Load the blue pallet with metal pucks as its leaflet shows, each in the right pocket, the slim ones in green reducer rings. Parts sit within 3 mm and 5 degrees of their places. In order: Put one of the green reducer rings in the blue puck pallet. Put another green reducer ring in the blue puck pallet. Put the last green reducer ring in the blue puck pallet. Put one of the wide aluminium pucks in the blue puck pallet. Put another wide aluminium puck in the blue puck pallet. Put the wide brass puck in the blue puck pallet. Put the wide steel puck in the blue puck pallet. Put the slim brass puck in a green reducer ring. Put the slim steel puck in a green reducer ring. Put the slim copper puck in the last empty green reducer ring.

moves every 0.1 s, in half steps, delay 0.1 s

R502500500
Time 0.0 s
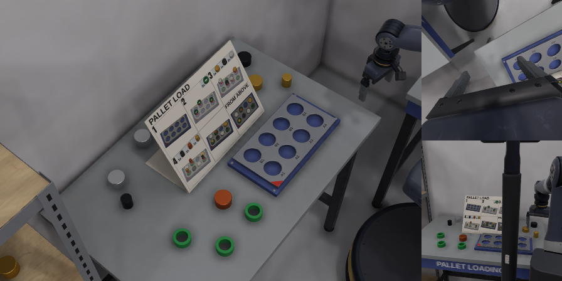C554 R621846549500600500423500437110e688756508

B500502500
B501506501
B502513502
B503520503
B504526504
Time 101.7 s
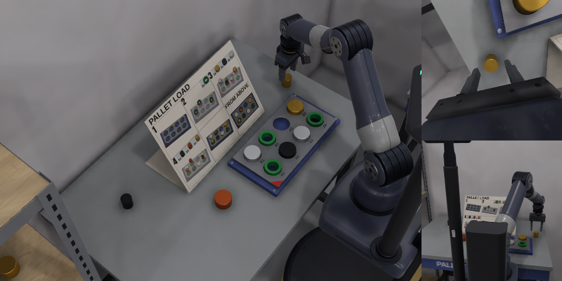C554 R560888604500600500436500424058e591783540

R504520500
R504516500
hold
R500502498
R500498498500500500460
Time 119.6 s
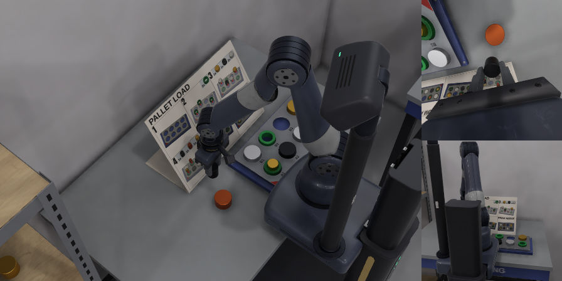C554 R496872498500600500441500419035e542744486

R573496579502510500500
R573498583502510500500
R573498583500510498500
R575498583500508498500
R575496581502508498500
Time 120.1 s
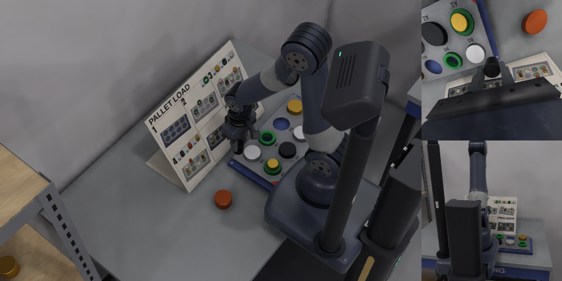C554 R516872520499600499434499425035e552742494

R575496579502508498500
R577498579502508500500
R579498575500508500500
R586498568500508498500
R592498560502508498500
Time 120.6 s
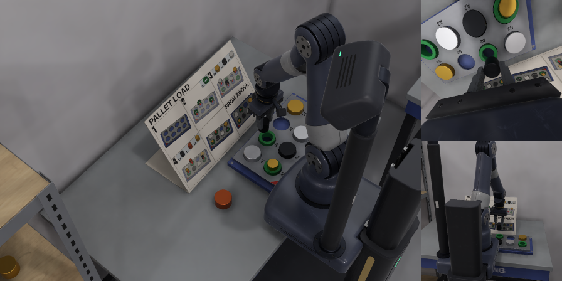C554 R538872540499600499428499431035e561741502

R597500550502506498500
R599500544500504498500
R598500536500504498500
R596502530500504500500
R589504524
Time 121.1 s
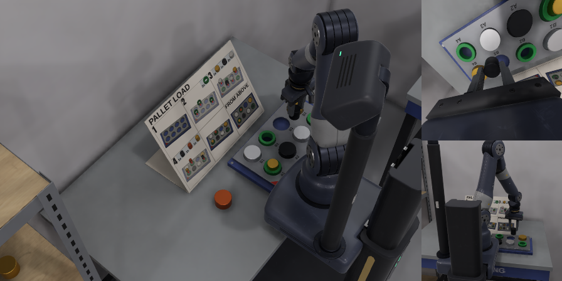C554 R564872551499600500424499435035e570742507

R579506521502502498500
R561512516
R545518513500500498500
R523520510
R508520505
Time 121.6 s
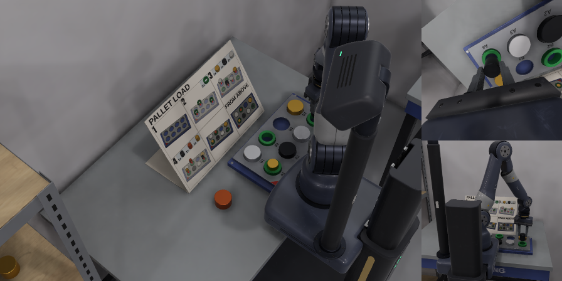C554 R581876556500600500423500436035e578744513

R500512502
hold
hold
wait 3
R498500500
hold
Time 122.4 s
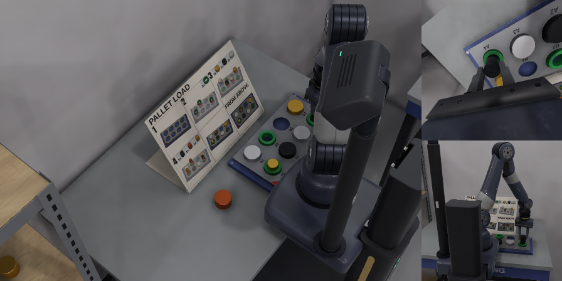C554 R581879556500600500424500436035e579745517

hold
hold
R498504498
R496508498
R496508496
R496506498
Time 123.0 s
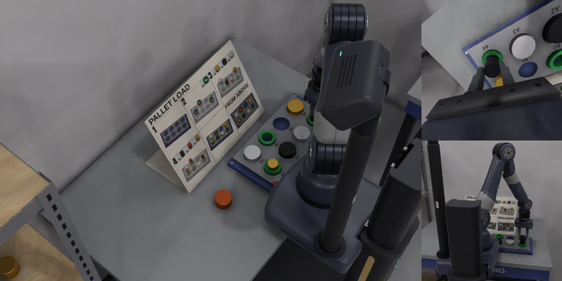C554 R581880556500600500424500436035e578746518

R498504500
R500500500
hold
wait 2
R502498498
hold
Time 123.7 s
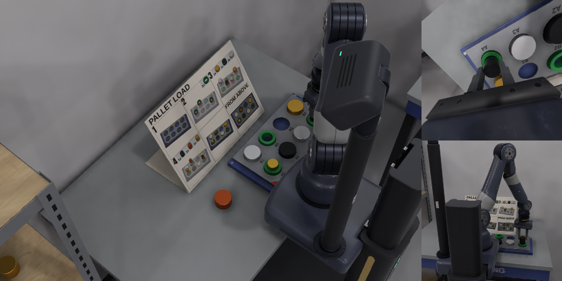C554 R580882556500600500424500436035e578747519

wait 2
R500498500
R500500500
R500504500
R500506500
R500508500
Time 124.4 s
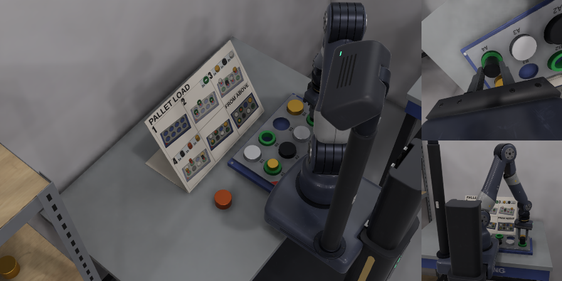C554 R581882556500600500424500436035e578747520

R498510500
R498512500
R500512498
R500510498
R500510500
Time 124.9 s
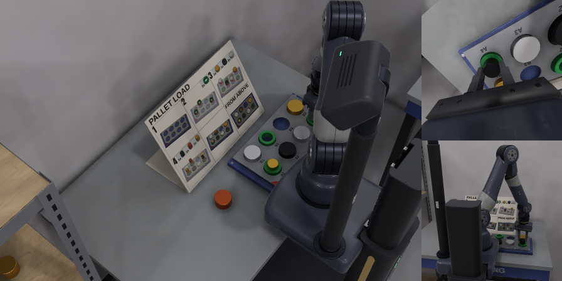C554 R580886556500600500424500436035e579749524

R500508500
R500506500
hold
hold
hold
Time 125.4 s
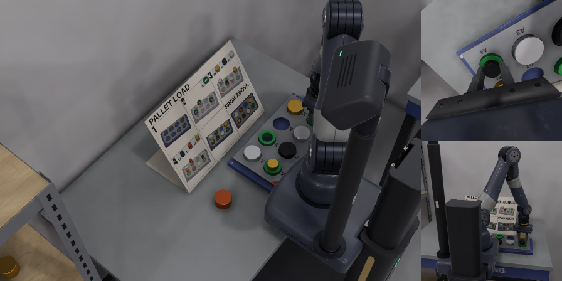C554 R580888556500600500424500436035e579751526

R500500498500500500521
hold
hold
hold
R500498500
R500488500
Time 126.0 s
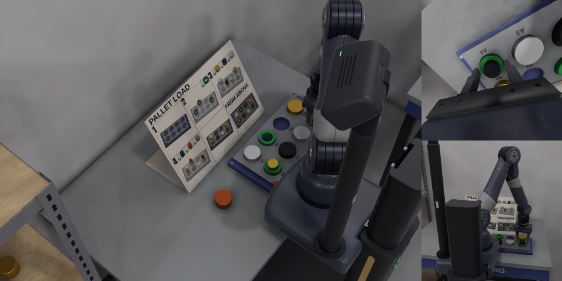C554 R580888556500600500424500436056e579751526

R500476500
R500468498
R500466498
R500478498
hold
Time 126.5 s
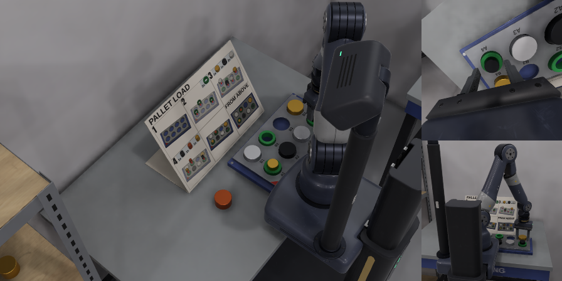C554 R580882555500600500424500436056e578747520

hold
R492492501
R482480501
R470468500
R462460500
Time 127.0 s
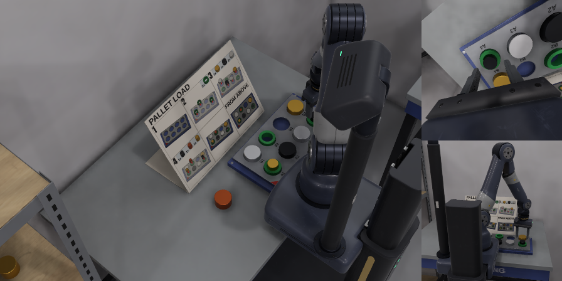C554 R578879556500600500424500436056e577745517

R452450499
R446442501
R442436500498502500500
R440434500
R440436500
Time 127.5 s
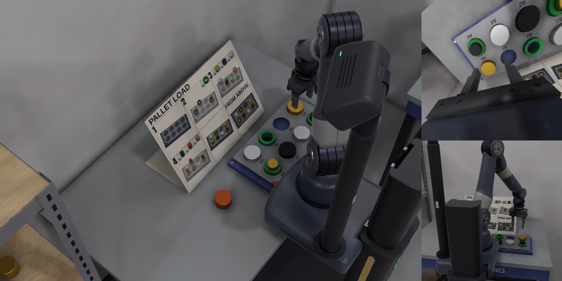C554 R565865556501600500423500436056e572741503

R442436502500502500500
R444438502
R442438500498502502500
R440436500
R440436502498502500500
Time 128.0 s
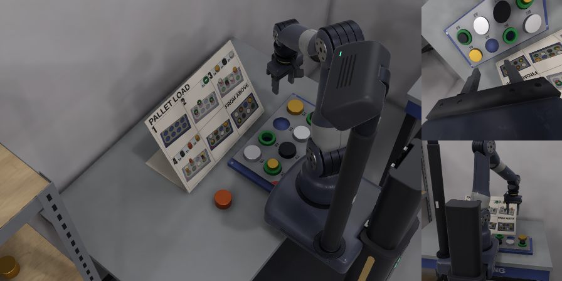C554 R548847556501600499422500437056e571738492

R438438502
R436440502498504500500
R432444504
R427452507498502500500
R425462513498502500500
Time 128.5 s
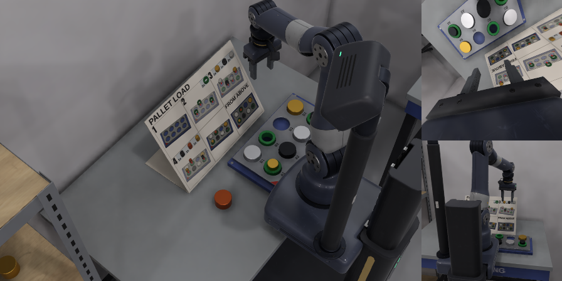C554 R531830557502600498421500439056e569738491

R421470517498502500500
R417480519498502500500
R417490521
R416496523500502500500
R418498523500502500500
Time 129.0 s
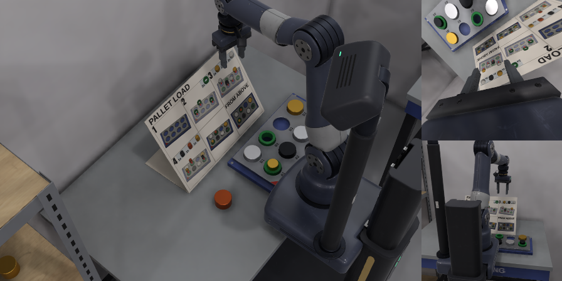C554 R508822562503600497419500441056e558742501

R418498525500502500500
R416498525
R416500525498502502500
R416502525
R416504525
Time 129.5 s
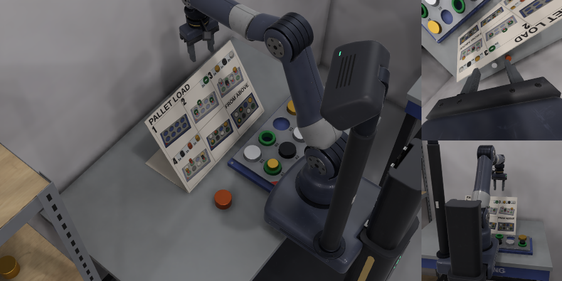C554 R485822569503600496418500442056e542750512

R418508525
R424526523
R435544520
R451562515
R467576510
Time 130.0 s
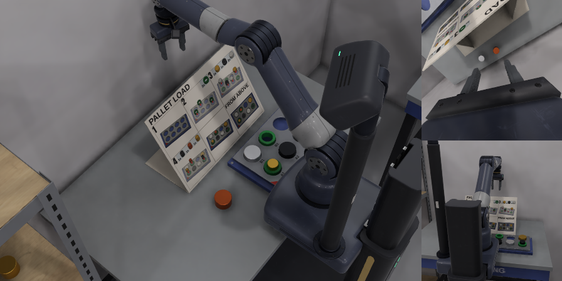C554 R463828575503600495418500443056e525767523

R486580505
R496584500
R500586498
R502588498
R502586500
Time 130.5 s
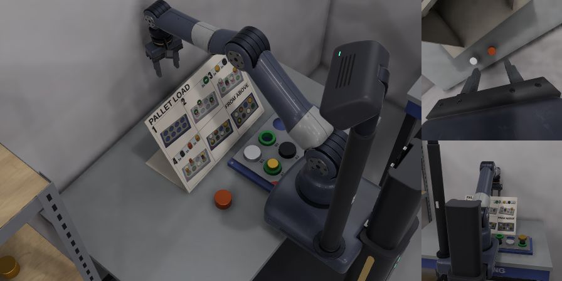C554 R458851577503600495418500443056e520774526

R502582500
R504574500
R504566498
R504554498
R502544500
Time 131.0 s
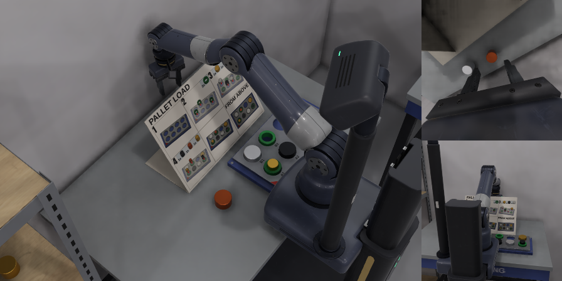C554 R458873577503600495418500443056e516781529

R502534500
R502524500
R502512498
hold
hold
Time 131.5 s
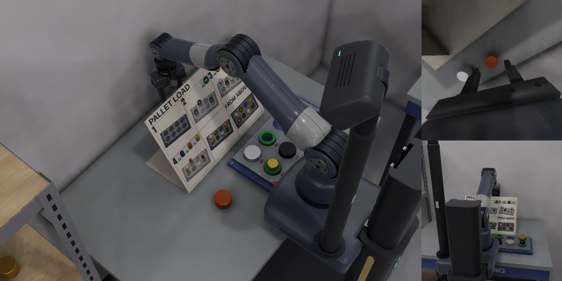C554 R458882577503600496418500443056e514785531

hold
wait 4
R504510498
R504524498
R504536500
R502540500
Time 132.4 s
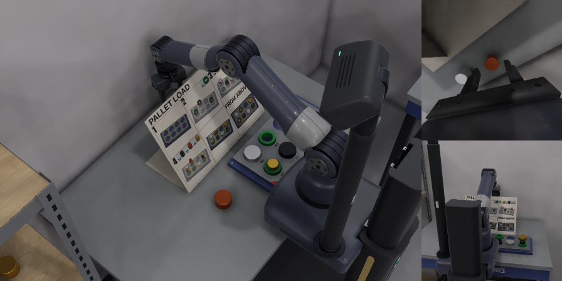C554 R458886576503600496418500443056e514786531

R502534500
R502524498
R504512498
hold
R502498500
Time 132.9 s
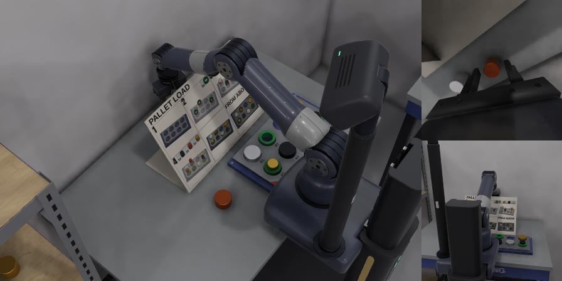C554 R458893576503600496418500443056e512790532

R502498500500500500462
hold
hold
hold
hold
